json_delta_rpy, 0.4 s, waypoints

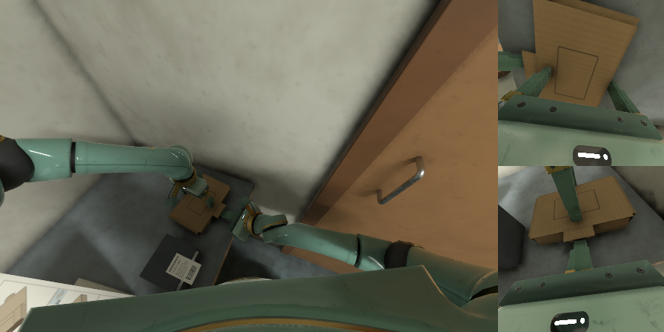R 360 57 822, 46 71 -52, 84 -55 0, 0. L 422 149 844, -3 -5 -100, 55 83 -6, 106. Base. Head -5 54. Camera 117 -6 1432, 59 -5 -81, -9 -100 0

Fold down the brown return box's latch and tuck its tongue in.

{"right": {"position": {"x": -0.1, "y": -2.2, "z": 28.2}, "rotation": {"roll": -10.8, "pitch": 6.8, "yaw": -0.7}}, "left": {"position": {"x": -1.8, "y": 0.6, "z": -8.1}, "rotation": {"roll": 1.5, "pitch": -0.5, "yaw": 0.1}}, "base": {"forward": -0.1, "left": -0.1, "turn_left": -0.1}, "head": {"pan": 0.5, "tilt": -0.1}}
